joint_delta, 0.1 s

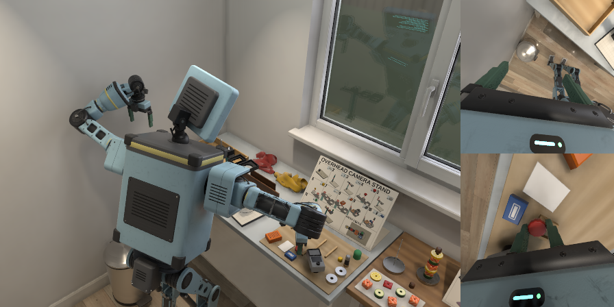R joints 91 101 -108 122 70 -55 -86, 245 -499 34, 0 0 -100, 92 39 0, 35. L joints 161 82 -106 119 -68 115 -139, 333 420 405, 0 1 -100, 1 -100 -1, 110. Torso joints 445. Base. Camera -996 -820 1370, 73 40 -55, 48 -88 0

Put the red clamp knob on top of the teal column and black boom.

R500499500501499499502466 B500500500
